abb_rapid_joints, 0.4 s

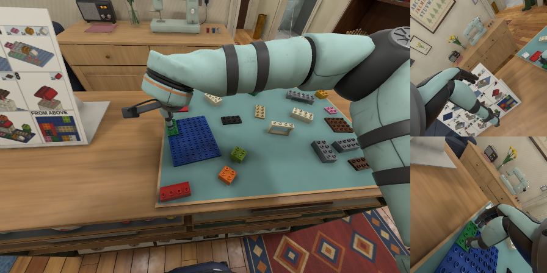R joints 122 41 -85 103 -137 89 -122, 563 31 48, 0 0 -100, 99 15 0, 35, tips 14 16 105, 17 63 105, 4 62 105. L joints 131 84 -55 96 145 -135 94, 504 278 332, 0 0 -100, -100 0 0, 81, tips 13 10 103, 18 -89 104, 3 -90 105. Torso joints 107. Base. Head -9 32. Camera 251 -12 347, 63 -13 -77, -14 -99 5
T_ROB_R: MoveAbsJ [122.3,41.5,-84.9,102.9,-137.3,89.4,-121.5], vmax, fine, tool0;
T_ROB_R: g_MoveTo 34.6;
T_ROB_R: Set_thumb [14.0,15.7,104.8];
T_ROB_R: Set_index [17.5,63.5,105.2];
T_ROB_R: Set_middle [4.1,62.4,105.4];
T_ROB_L: MoveAbsJ [130.9,84.2,-54.8,95.8,144.9,-135.0,93.7], vmax, fine, tool0;
T_ROB_L: g_MoveTo 80.6;
T_ROB_L: Set_thumb [12.7,10.3,103.3];
T_ROB_L: Set_index [17.8,-89.0,104.3];
T_ROB_L: Set_middle [3.5,-89.5,105.3];
Set_torso [106.9];
Set_base [0.0,0.0,0.0];
Set_head [-8.5,31.6];

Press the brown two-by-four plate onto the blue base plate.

T_ROB_R: MoveAbsJ [123.5,41.8,-84.4,102.2,-135.8,89.9,-122.9], vmax, fine, tool0;
T_ROB_R: g_MoveTo 36.2;
T_ROB_R: Set_thumb [12.8,14.7,104.8];
T_ROB_R: Set_index [17.3,63.3,105.4];
T_ROB_R: Set_middle [3.1,63.4,105.4];
T_ROB_L: MoveAbsJ [130.7,84.2,-54.8,95.9,144.7,-134.9,93.6], vmax, fine, tool0;
Set_base [-0.1,0.1,0.0];
